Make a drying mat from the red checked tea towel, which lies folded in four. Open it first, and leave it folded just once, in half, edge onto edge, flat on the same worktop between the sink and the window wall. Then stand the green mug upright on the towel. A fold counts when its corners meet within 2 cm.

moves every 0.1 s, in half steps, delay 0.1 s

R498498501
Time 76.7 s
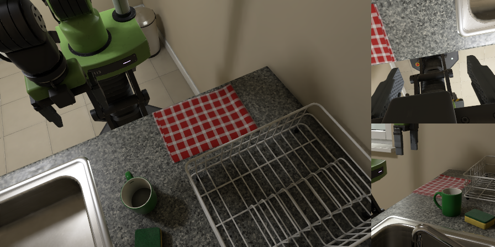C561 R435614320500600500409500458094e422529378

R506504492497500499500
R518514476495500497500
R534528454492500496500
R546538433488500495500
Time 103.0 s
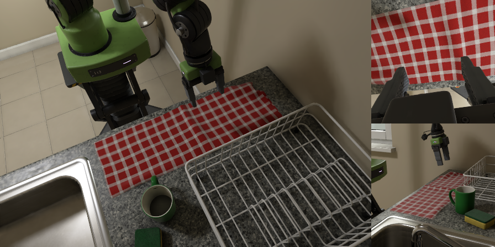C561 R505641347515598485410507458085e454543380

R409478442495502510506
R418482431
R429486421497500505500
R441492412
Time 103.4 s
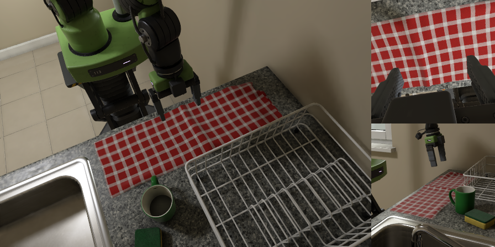C561 R486637331510598482409501458094e444538377

R451498404499502503500
R463502402
R473504400
R477506398
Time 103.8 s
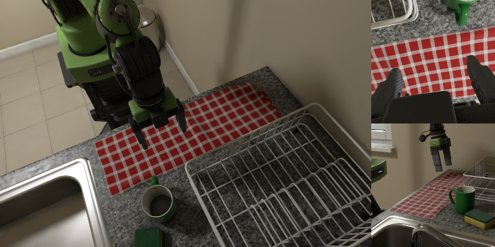C561 R478637309508598481409500458094e442544366

R475508399
R476506403
R479504412
R484504436
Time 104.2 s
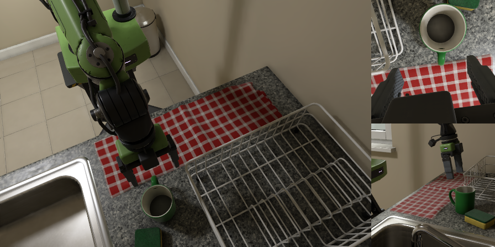C561 R474639290508598482409500458094e441554356

R490502461
R495498483
hold
hold
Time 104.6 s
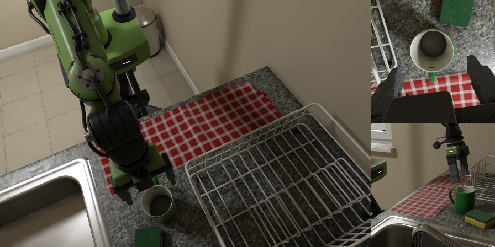C561 R472640282508598481409500458094e440562350

R504498526500492500496
R508496552501484502488
R514494577503478503500
R518494597504472505485
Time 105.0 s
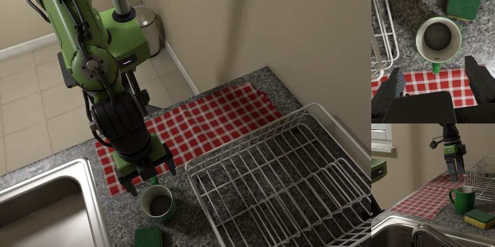C561 R474640292509598483414499449082e441555355

R518496605504468507500
R520496605504468507492
R526498603506468505500
R531502601506468505493
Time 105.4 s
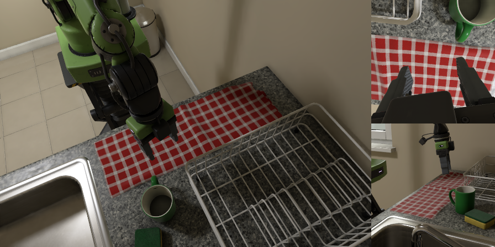C561 R478639312508599487427497432066e443547364

R539506597506470506500
R546510593504472507496
R552514586504474505500
R558516585503478503496
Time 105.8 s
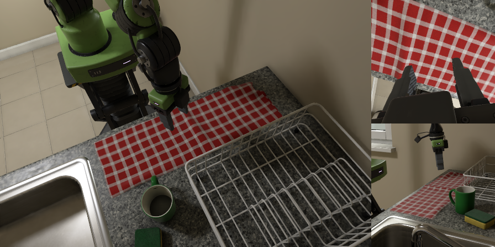C561 R488641332506599492444497417055e448542373

R562520579503480503500
R567522573503480503497
R570522570503480503500
R571522568503480503496
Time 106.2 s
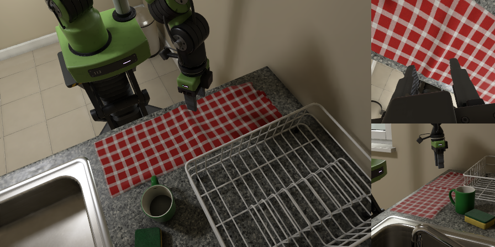C561 R502646349504600495457497410048e457545379

R574524569503480503500
R572524570503480503497
R571524568503480501500
R571524568503480501497
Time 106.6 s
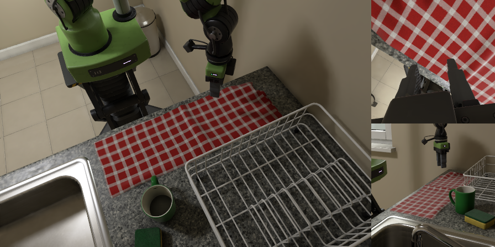C561 R521653366502600498474499404041e470555386

R568522565503482501500
R562520558503484501500
R545514543501488502500
R525508526500492500500
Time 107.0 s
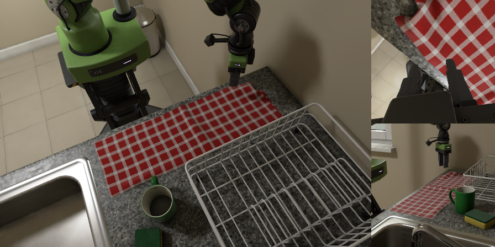C561 R533657377500600500485500401038e478564391

R510502512
hold
hold
hold
